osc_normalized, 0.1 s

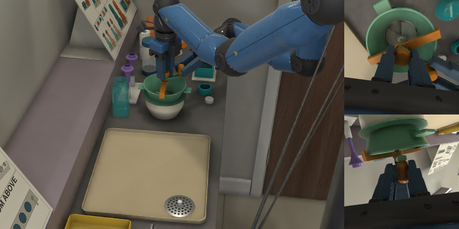R 421 -250 147, 63 70 -35, -74 67 0, 24. L 467 -210 150, 0 0 -100, -53 -85 0, 27. Base. Camera 225 1248 1034, 12 -81 -58, -99 -16 3

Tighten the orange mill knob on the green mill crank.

[0.000, 0.000, 0.000, 0.000, 0.000, 0.000, 0.49, 0.001, -0.003, 0.003, 0.000, 0.000, 0.000, 0.12, 0.000, 0.000, 0.000]
